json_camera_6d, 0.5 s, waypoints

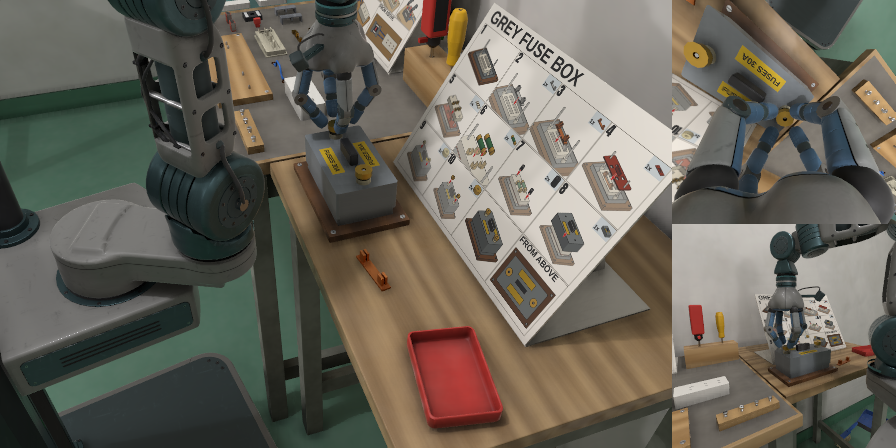R 1 -172 994, 1 75 66, -22 -64 74, 29, tips 0 -24 157, 24 0 157, 0 24 157, -24 0 157. Base. Camera 633, 0 -76 -65
{"arm": {"position": [0.001, -0.172, 0.994], "rotation": [-0.974, 0.152, -0.165, -0.224, -0.639, 0.736], "gripper": 0.029, "thumb": [0.000, -0.024, 0.157], "index": [0.024, 0.000, 0.157], "middle": [0.000, 0.024, 0.157], "ring": [-0.024, 0.000, 0.157]}, "base": [0.000, 0.000, 0.000]}

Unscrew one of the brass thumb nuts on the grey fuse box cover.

{"arm": {"position": [0.001, -0.172, 0.994], "rotation": [-0.567, -0.538, 0.624, 0.824, -0.373, 0.427], "gripper": 0.030, "thumb": [0.000, -0.024, 0.157], "index": [0.024, 0.000, 0.158], "middle": [0.000, 0.024, 0.157], "ring": [-0.024, 0.000, 0.157]}, "base": [0.000, 0.000, 0.000]}
